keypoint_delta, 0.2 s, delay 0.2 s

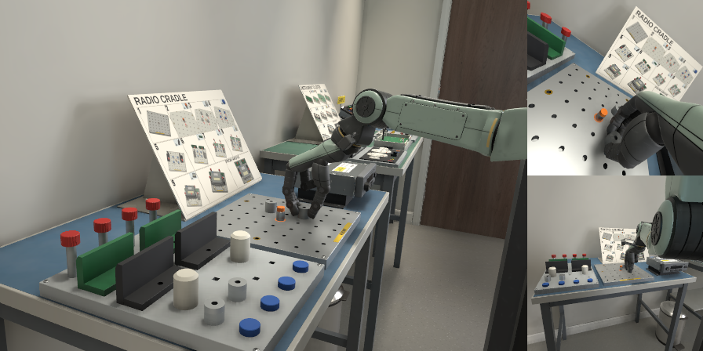R 103 295 891, -2 100 1, -83 -2 56, 17, tips 20 38 149, 31 73 150, 8 74 150, -13 51 67. Base. Camera 1157, 1 24 97, 100 -5 0

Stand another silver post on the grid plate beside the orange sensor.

R500501500504500497497501502t500498500i500502500m500502500r500499500 B500500500
